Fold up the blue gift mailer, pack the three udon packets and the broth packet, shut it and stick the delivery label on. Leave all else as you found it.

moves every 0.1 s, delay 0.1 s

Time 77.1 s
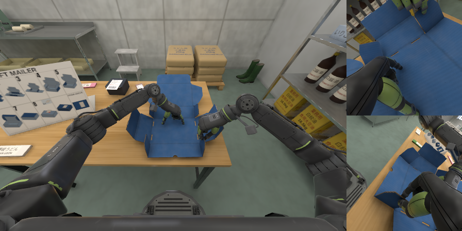C548 R533612319491599491400491499000t516541622i517552623m506545563r490542556l478541551e614584276 L500628353498599487400498500071t515512623i514397624m506456574r490460566l478461559e426580308 E500549

R497501521500500500500
R498503523 Li502512503
R499506523500501500500
R499509523 Li503512503
R499513521500500500500
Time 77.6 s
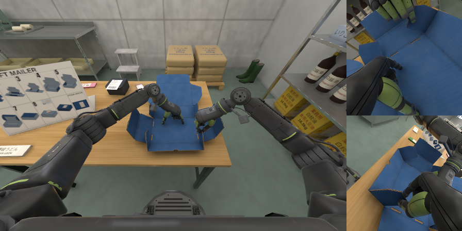C548 R532613329491599489400491499000t517542622i517552623m506545563r490542556l478541551e609585283 L500628353498599487400498499071t515512623i514397624m506456574r490460566l478461559e426580308 E500549

R499516519 L496510498
R500518516500500499500 Li503512503
R500519513500500499500
R499517508
R500514504500500500500 L496507497t500496502i502516504
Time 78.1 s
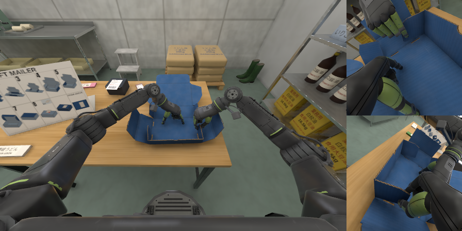C548 R532620337491599488400491499000t516542622i517552623m506545563r490542556l478541551e603587287 L500628353499599487400498499071t515512623i515397624m506456574r490460566l478461559e426580308 E500549

R500509501 L496493497t500495502e499490504
L496474497t500490501i501516503e496481506
L497450498t500487501i499509500
L495436499501500501500i499502498
L478443505505500498500t500494499i499502498
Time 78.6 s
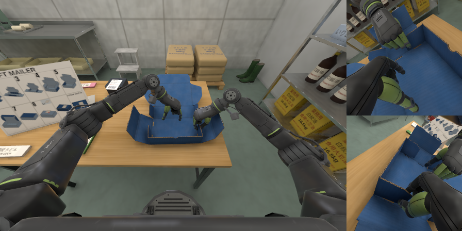C548 R532622338491599488400491499000t516542622i517552623m506545563r490542556l478541551e602588286 L499614352495599486400495499050t515499626i516413627m506456574r490460566l478461559e425574309 E500549

L458457512511501495500t499496498i499506499
L443470517514501493500t500492499i500510499
R499503498500500499500 L440480518515500493500t500490500i500509500e456495479
L448495516513500494500t500489500i500505500
L463506512510500496500t500497500i500503500
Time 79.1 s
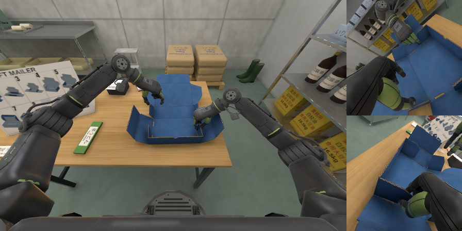C548 R532622338491599487400491499000t516542622i517552623m506545562r490542556l478541551e603588287 L474595361505599509400505500033t515488624i515423625m506456574r490460566l478461559e407567304 E500549

L480508506505500498500t501484498i502517497m500500498r500500498l501500499
Rt505534480i508466477r499501500 Lt500497500i500502500m500500501r499500500l501500500
Li500501500m500500501r500500501
Lt500504500i499492501r500500501l500500501
Lt500501500
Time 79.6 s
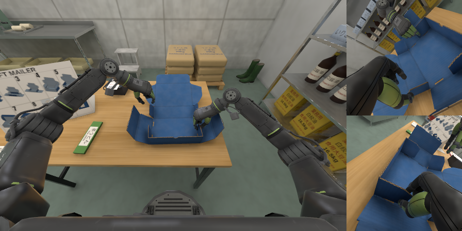C548 R532622338491599487400491499000t516542622i517552623m506545562r490543556l478541551e602588287 L467598364508598515400508500022t515480624i516429625m506457574r490460566l479461559e400569299 E500549

hold
L501499499
hold
R500503498 L501499499
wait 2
R500503498503500500500 L500513499500499500500
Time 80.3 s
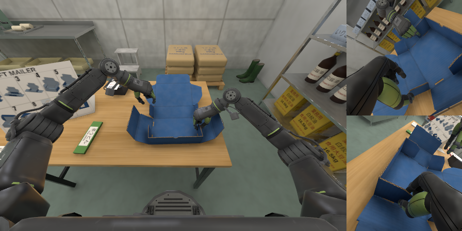C548 R532622338491599487400491499000t516542622i517552623m506545562r489543556l478541551e602588287 L467598364508599515400508500024t515480624i515426625m506456574r490460566l479461560e400569299 E500549

R500503499505499500500 L500527499500498500500t500493499i500506499m500500499r500500499l500500499
R501503499506499500500 L499531499500498500500t500495500i500504500m499500500r499500500l501500500
R501504499506499500500 L499525499t500490500i500509500r500500501l501500500
R501504500506499500500 L500516499t500491501i500509501r500500501l500500501
R501504500506499500500 L501508499t500493500i500509500
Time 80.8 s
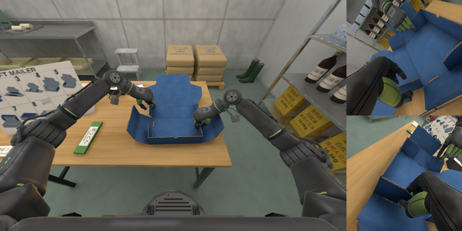C548 R532622338491599494400491498000t517541622i517552623m506546562r489543556l478541551e604588285 L467610364508599515400508498016t515474624i516431625m506457574r490460566l479461559e400574297 E500549

R501503500 Lt501488497i501512497m501500498r500500498l500500499
L500500499t500498500i500503500m501500500r500500499l500500499
R500502500502500500500 Lt500491497i501510497m500500499r500500499
Lt499502502i500499502m500500501r500500501
Lt499500501i500501501
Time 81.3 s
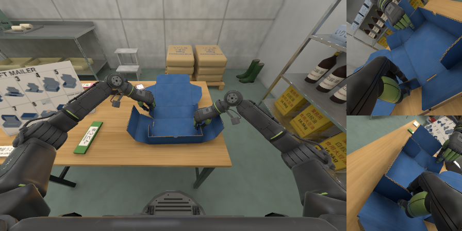C548 R532623339491600499400491496000t517541622i517552623m506546562r489543556l478541551e604589284 L467612364508599515400508498000t516463623i516444624m506457573r490460565l478461559e400575297 E500549

Lt501495498i501505498r500500499
Lt503474489i505525488m500500497r500500497l501499498
Lt506462479i508536477
Lt505463478i508536476m500500497r500500497l501499497
L501500499501500500500m500500497r500500497
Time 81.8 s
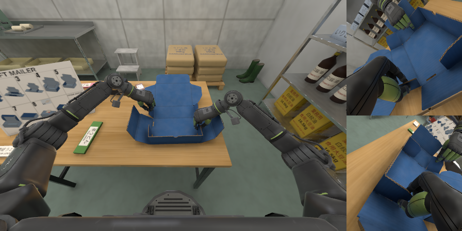C548 R532623339491600499400491496000t517541622i517552623m506546562r489543556l478541551e605589284 L467612364508599515400508498000t516459623i517448624m506457572r490460564l479460557e400575297 E500549

R500501499 L503502497503500500500m500500497l500500498
Rt503534480 L504503493504500500500m500500497r500500497l500500498
L503504488503500500500m500500497l500500498
L503505485503500500500
L503506483503500500500t506465479m500500497r500499497l500499498
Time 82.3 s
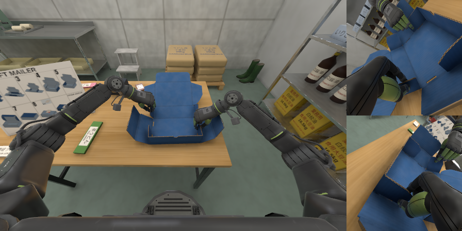C548 R532622339491600499400491496000t517541622i517552623m506546562r489543556l478541551e605589284 L469612362508598520400509498000t515458622i517447624m506456567r490460560l479460554e398577295 E500549

L503508482504501501500
L503509482506501501500
L503511482507500501500m500499498r500499499l500499499e487503485
L502513482508500501500e487503484
L501514482509501500500e487505482
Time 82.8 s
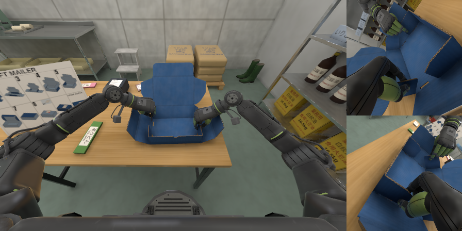C548 R532623339491600499400491496000t517541622i517552623m506546562r489543556l478541551e605589284 L470615354507595531400508499000t515458622i517447624m507456564r490459557l478459552e392578288 E500549

L500514484509501499500t506466480i509537475r499499499l500500499
L499513485510502497500
L499513487511503496500
Rt502534480i508466476 L500511489511503496500
L500509492511502497500
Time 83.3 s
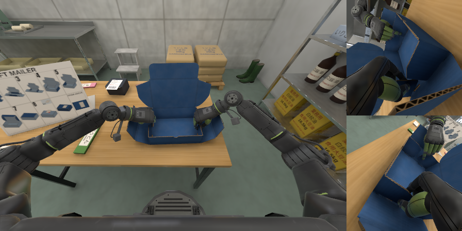C548 R532623339491600499400491496000t517541622i517552623m506546562r489543556l478541551e605589284 L470620348512586550401512503000t515457622i516447624m507455563r490458556l478458551e385581278 E500549

L500507494509502499500
hold
hold
L501504496507499500500
L501506493516498501500
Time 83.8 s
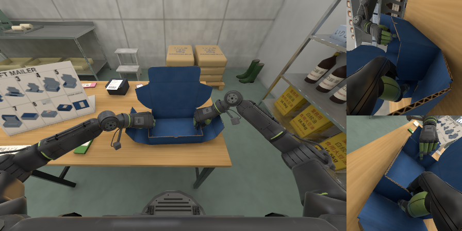C548 R532623339491600499400491496000t517541622i517552623m506546562r489543556l478541551e605589285 L470621347515578561401513507000t515457622i516447625m507455563r490458556l478458551e383583273 E500549

L501506492520498502500
Rt501527487i506473484 L502506494519498503500
R500500499t500510497i502490496 L501504496512498503500
R500495499t500499500i500501500
R500480499t500497500i499503500
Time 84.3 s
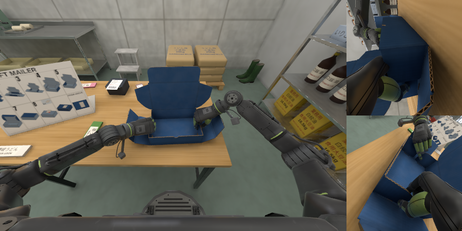C548 R532623339491600499400491496000t516540623i517552624m506546562r489543556l478541551e605589285 L471622346511557581401509507000t515457622i516447625m506455563r490458556l478458551e383590264 E500549

R500463499t500500499i499500499
R502449500t500499499i500501499m500501499
R507445500500500501500t500493500i499507501m500500502r500499502l500499501 Lt505467481i509538474r500499500
R522454500500503508500t499483501i499516502m500497504r501497503l500499503
R538466501501506517500t499490502i499510502m500499505r500498506
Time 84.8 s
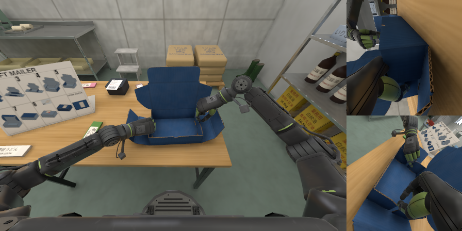C548 R534603339491600500400491496000t516537622i516556623m506546562r489543556l478541551e606581288 L471622345510558581401508507000t515457622i516447625m506455563r490458556l478458551e383590264 E500549

R552477502501507522500t499486501i499515501m500500505r500500504l501499505e531498463
R559484503501508524500t500495500i500506500m500500504r500500503
R555488503501507522500t500489500i500511500m500500502r500500502l500500503
R544491502501506518500i500507500m500499505r500500502l500500502
R525495501501504510500r500500502
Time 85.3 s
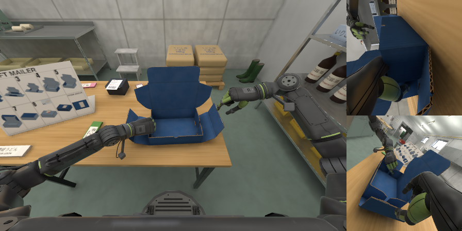C548 R558590341455589505411455508025t515519624i515574625m507544569r490541563l478540557e619580272 L470621346510558581401508507000t515458622i517447624m506455563r490457556l478458551e382590264 E500549

Rr500500502l501500501
Rr500500502l501500501
hold
R499499499
hold
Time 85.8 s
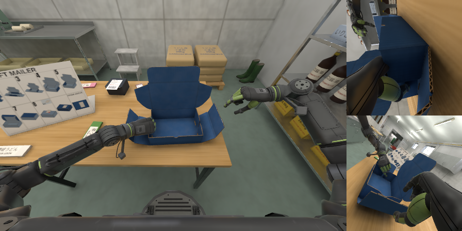C548 R564589342448585507416447511033t515513624i515580625m506543574r490541566l479539559e620581268 L471621346510558581401508507000t515457622i516447624m506455563r490457556l478458551e383590264 E500549

Rm500500501l500500501
R499498498
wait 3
Rt500499500i500502500
Rt500494501i501508501m499501511r500500503l500499501
Rt500485501i503516501m498515534r499501526l502496512 Lt505468481i509538473
Rt500479499i505521499m498537546r498527551l499510538
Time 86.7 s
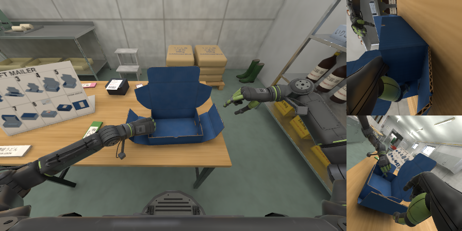C548 R564589341448585507416447511040t515510625i516585626m506543582r490540568l479539561e621581268 L471621346510558581401508507000t515457622i517447624m506455563r490457556l478458551e383590264 E500549

Rt500481498i505514499m499557537r495556550l494541546
Ri503509498m500542517r499563527l491563529
Rm500525502r500535506l494551506
Rm500512499r501515498l499528493
Rr500507499l500511495
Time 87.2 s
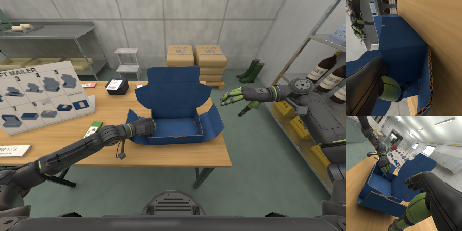C548 R564589341448585507416447511096t515488623i521604625m504600625r488601623l471597606e621581268 L471621346510558581401508507000t515458622i517447624m506455563r490457556l478458551e383590264 E500549

R507507503500500504500t500511502i500488501m500488500r500491499l501491504
R520521510501502511500t500516502m500488500r500489500l500490505
R520534513502503515500t500514501i500488500m500489500r500490499l501490504
R506543509503504514500t500510500i500491500m500488500r500489500l500490502
R489542504502504510500t500508500i500490500m500488500r500489500l500494501e487524495
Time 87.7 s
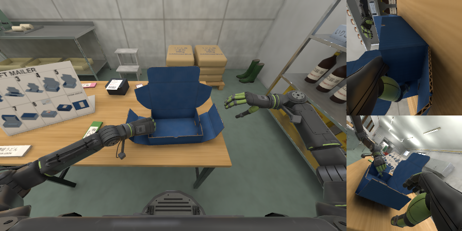C548 R570599346435575510426434512073t515503625i521590626m504592625r488593622l473590609e617586268 L470621346510558581401508507000t515458622i517447624m506455563r490457556l478458551e382590264 E500549

R479536500501502508500t500503500i500499500m500499500r500494500l499500499
R473522499501499507500t501516499i500493500m500499500r500497500l499502498
R469506499502496505500t500501500i500498500m500498500l499504498
R466493500501494504500t500501500i500499500m500497500r500499500l500502498
R465486500500493503500t499495500
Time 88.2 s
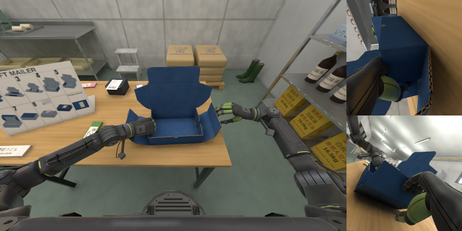C548 R557611346425565511436424509053t515514625i521581626m504583626r488583622l472585609e610597268 L471621346510558581401508507000t515458622i517447624m506455563r490457556l478458551e383590264 E500549

R464487499500493502500t500496500i500504500m500502500r500502500l500502500
R463490499501493501500i500503499e489502514
R464495500500493498500i500504499m500502500r500503500l500502500e489499515
R466500500500493494500
R472503500500494489500t500498500i501503500m500502500 Lt505468482i509539472
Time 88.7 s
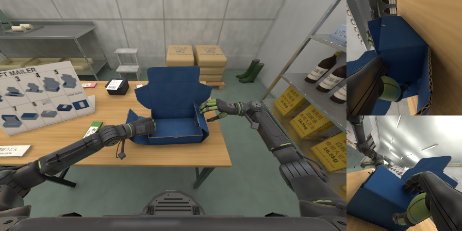C548 R538607346424565501435424501061t515509625i521586625m504585625r488586622l472588609e603599275 L471622345510558581401508506000t515458622i517447624m506455563r490457556l478458551e383590264 E500549

R479504500500495484500i501500500
R484505500501496480500i500500501m499502500r500501500
R487507499501498479500m499502500
R489508498503500479500t500501500i499497500m500499500r500498500l500498500
R493508498506501480500t501512499i500491499m500495499
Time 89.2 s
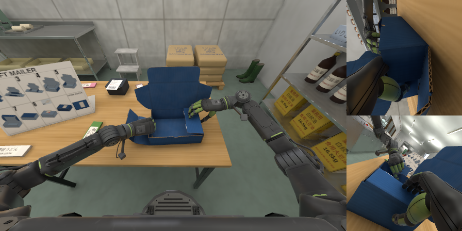C548 R529611346449586497414449495065t515507625i521587626m504587625r488587622l472588609e601594283 L471622345510558581401508507000t515458622i517447624m506455563r490457556l478458551e383590264 E500549

R496506498506501486500t501520498i500488499m500493499r500494500l500495500
R499502499503500494500t500511499i500494500m500496500
Rt499493500i500503501m500501501r500501500l500501500
R499499499500500500500t499490500i500505500m500503501
Rt499490500
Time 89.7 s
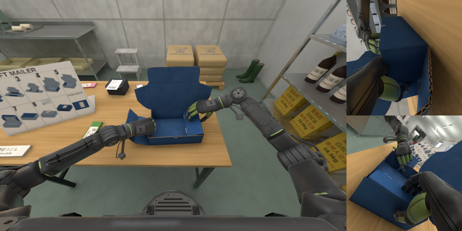C548 R528614346464593503407464492054t515514624i521582626m504583625r488583622l472585609e602591285 L471622345510558581401508507000t515458622i517447624m506455563r490457556l478458551e383590264 E500549

Rt500497500i500503500l500501500
Rt501501500i500501500
R499501499503500497500t501505500i500498500m500499500r500494500l500495500
R499505498508501491500t501508500i500495500m500498500
R499508498512501488500i500495500
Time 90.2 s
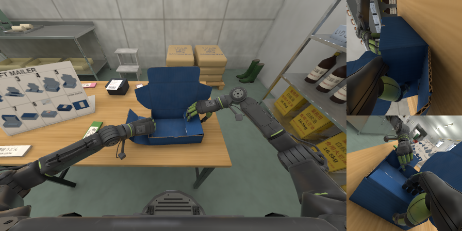C548 R528614346467594506406468492059t515511624i521585625m504584625r488582622l472583609e602591285 L471622345510558581401508507000t515458622i517447624m506455563r490457556l478458551e383590264 E500549

R499508497515502488500t500506500i500495500m500496500r500497500l500497500
R500508497516503488500t500505500i500495500m500496500r500497500l500496500e512495491
R501509497517503488500t500505500i500495500m500496500r500496500l500496500
R503509497517504490500t500505499i500495499m500496499r500496500l500496500
R504509496518504492500t500505499i500495499m500496499r500496500l500496500
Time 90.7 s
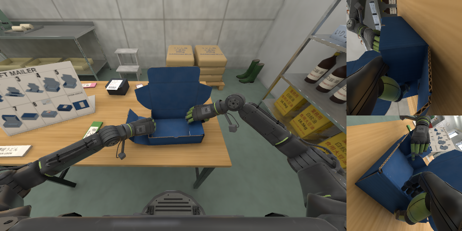C548 R529619346489593535401492491044t516519624i521578625m504579625r488576622l472577609e607589281 L471622346510558581401508506000t515458622i517447624m506455563r490457556l478458551e383590264 E500549

R505507498519502497500t500504499i500495500m500496500r500496500l500496500
R508507499519498503500m500497500r500497500
R508506500514497503500t500502500i500496500m500497500r500497500l500498500
R504504501507502497500t500503500i500495500m500497500l500498500
R501502501502504495500t500504500r500498500l500498500
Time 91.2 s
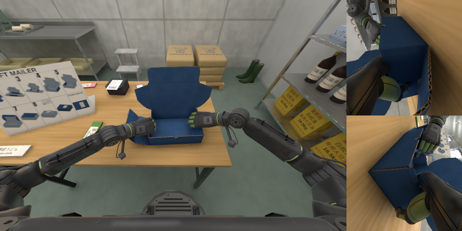C548 R531622346491579560401496490035t516524623i521576625m504573625r488570622l472573609e614590271 L471622346510558581401508506000t515458622i517447624m506455563r490457556l478458551e383590264 E500549

R501501501501503497500t500505499i500493499m500498500
R502501502500501498500t500506499i500491499m500497500r500497500l500497500
Rt500506499i500491499m500496500 Lt505469483i510539471
Rt500506499i500490499m500496499
Rt500506498i499490498m500496499r500498500l500498500
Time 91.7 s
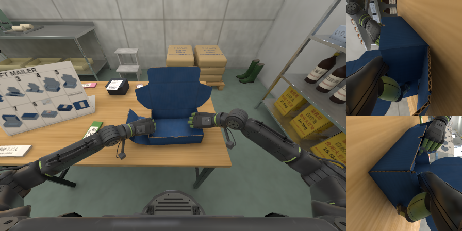C548 R531622346495579562400500493024t516532622i521573625m504570625r488567622l472569609e613591271 L471622346510558581401508506000t515458622i517447624m506455563r490457556l478458551e383590264 E500549

Rt500507498i499489498m500495499r500497500l500497500
Rt501508498i499488498
Rt501508498
Rt501510498i500487498m500495499
Rt501511496i500487497m501494498r500498500l501499500
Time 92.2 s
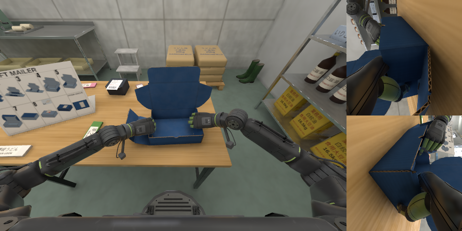C548 R531622346496579562400500493021t516534622i521571625m504568625r488564622l472566609e613591271 L471622346510558581401508506000t515458623i517447624m506455563r490457556l478458551e383590264 E500549

Rt502513496i500486497m501493498l501498500
Rt502514495i499485496r500497500
Rt502515495i499485496m500493498r500496499
R502500501t502516494i499485496r500495498l500499500
Rt502517494i499484496m500493498
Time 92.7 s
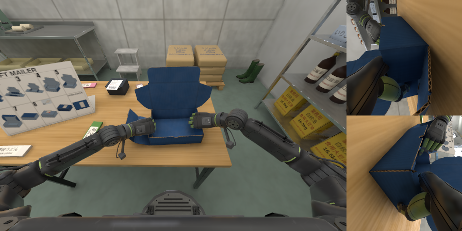C548 R531622346496579562400500493017t515535622i521569625m504566625r487563622l473564609e613591271 L471622346510558581401508506000t515458623i517447624m506455563r490457556l478458551e383590264 E500549

R502503501500502499500t503518493i499484496m500492498l500499500 L500503498
R501506502500503498500t503519493i499483496l500499500 L500501498
R501508501500501499500t504520492i499484495m500492497l500498500 L500499498
R501510501499499501500t505521491i499485495m500492497 L499497499
R502510501t506522491i499485495r501496499l500498500 L500496499
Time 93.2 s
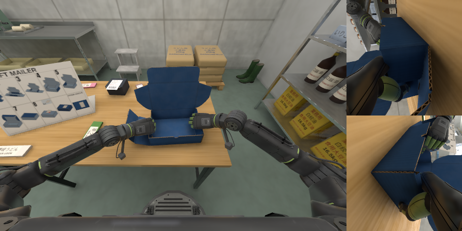C548 R532624346498578563400501494011t513538621i521564625m504563624r487561621l473562609e613592271 L471621345509558581400507506000t516458623i517447624m507455563r490457556l478458551e383590264 E500549

Rt507522491 L500497500
R500508500498500500500
Rt508523490i500486495m501494498r500496499
hold
Rt509525488i499486495m500493498r500495499
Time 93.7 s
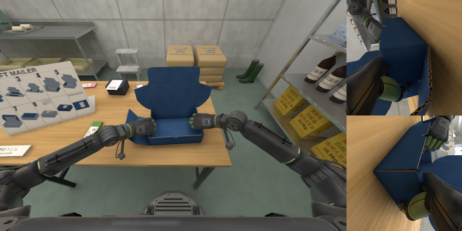C548 R532624346496578563400500494007t513539621i521561624m504561624r487561621l473561609e613591271 L470621345509558581400507506000t516458623i517447624m507455563r490457556l478458551e383590264 E500549

hold
Rt509526487i499485494r501495498
Rt510527486m501493497r501494498
L499499502
Rt510528485i499484494m501492497
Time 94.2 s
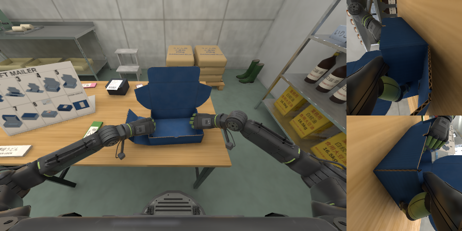C548 R532624346496578563400500494006t513540621i521561624m504561624r488560621l473561609e613591270 L470621345509558581400507506000t516458623i517447624m507455563r490457556l478458551e383590264 E500549

hold
Rt510529484i499483493
R499507500
R499504500t506517493i500490497m500496498r500497499
R498498500t501501500i500499500m500499500r500499500
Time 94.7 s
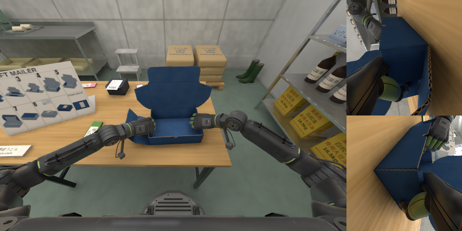C548 R532624346496578562400500494005t513541620i520560624m504560624r488560621l473561609e613591271 L470621346509558581400507506000t516458623i517447624m507455563r490457556l478458551e382589264 E500549

R498495500t500499500i501500500m500501500r500501500
Rt500501500i500499500m500499500r500499500 Lt503468482i509539471
Rt502499502i501500500m500501500r501500500l500499500
R500499500t503504501i500497500m500499500
R500500500t503505500i500496499r500499500
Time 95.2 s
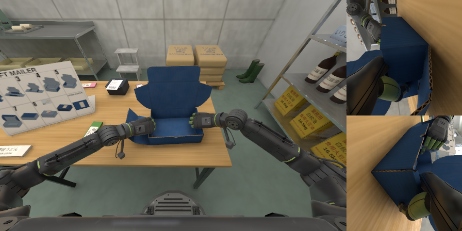C548 R532623346497579561400500494012t514536623i521563625m504563625r488561622l473560609e613591271 L470621346510557581400507507000t516458623i517447624m507455563r490457556l478458551e383589264 E500549

Rt501506499r499500500
R500500499m500498500
Rt501506498r500499500
hold
Rr500498499l500499500
R500502499
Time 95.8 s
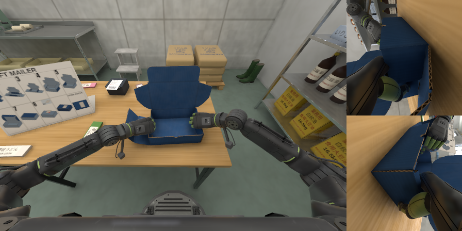C548 R532623346497579561400500494010t514537623i521562625m504562625r487561622l473560609e613591271 L470621345510557581400507507000t516458623i517447624m507455563r490457556l478458551e383589264 E500549

R500508499
R500513499t501507498m500498499
R501517499t501508498i500497499r501500500
R501517498t502510497i500497499
Rt503509498i500496499m500498499r500499500
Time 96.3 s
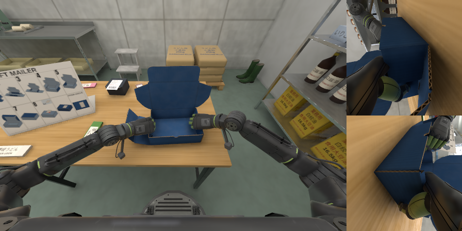C548 R531625347496579562400500494009t513537623i521561625m504561625r487560621l472559609e613592271 L470621346510557581400507506000t516458623i517447624m507455563r490457556l478458551e383590264 E500549

hold
hold
hold
hold
hold
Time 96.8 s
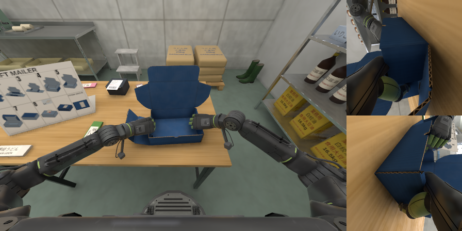C548 R532626347497580560400500495007t512537623i521558624m504559624r487559621l472559609e612592272 L470621346510557582400507507000t516458623i517447624m507455563r490457556l478458551e383590265 E500549

hold
hold
hold
hold
hold
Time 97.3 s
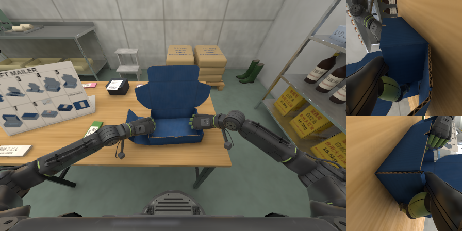C548 R532626347498580560400501495007t512537623i521558624m504559624r487559621l472559609e612592272 L470621346510557582400507507000t515458623i517447624m507455563r490457556l478458551e383590264 E500549

hold
hold
hold
hold
hold
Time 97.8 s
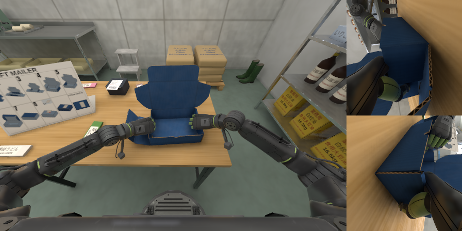C548 R532626347498580560400501495007t512537623i521558624m504559624r487559621l472559609e612592272 L470621346510557582400507507000t515458623i517447624m507455563r490457556l478458551e383590264 E500549

hold
hold
hold
hold
R502512500502497502500 L501499501t502474487i507533478
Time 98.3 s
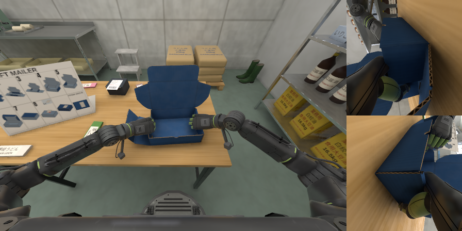C548 R532626347498580560400501495007t512537623i521558624m504559624r487559621l472559609e612592272 L470621346510557582400507507000t515458623i517447624m507455563r490457556l478458551e383590264 E500549

R502510501502496502500 L501495501t501490496i503514494
R502509502502496502500 L501480501t500501500i500499500
R502507502502496503500 L500465500499501499500
L496458498491502496500t499502500i497497500
R500507501502498501500 L490459496483504494500t499503500i499496500
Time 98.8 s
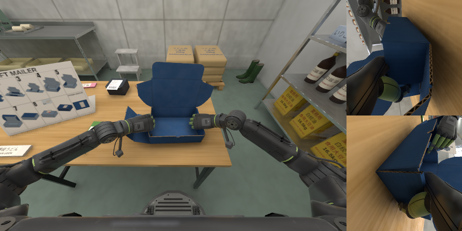C548 R532626347493580560400498491007t513537624i521558624m504559624r487559621l472559609e613591271 L470612345510557581401508507000t516461623i518445625m507455563r490457556l478458551e381586266 E500549

Rt502509497i500498500m500499500 L485461495479504492500t499508500i498493500m500500502r500502502l501501502e488467505
R500507501 L478469494478503487500t499515501i498486500m500503504r500503504l500501503e490484491
L471477493478502483500t500506501i499495501m500501507r500502506l501502506e491497481
L462482492476500480500t500511501i500490501m500500504e490497476
L456484491475499478500t500504500i500497500m500500503l500500503
